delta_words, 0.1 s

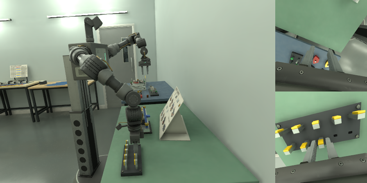R -40 497 750, 0 100 0, -1 0 100, 26. L 61 190 1558, 0 100 0, -98 0 -20, 36. Base. Camera 552, -1 23 97, 100 6 0

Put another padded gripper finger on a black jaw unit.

R down 3 away 1 tipaway 0 L right 0
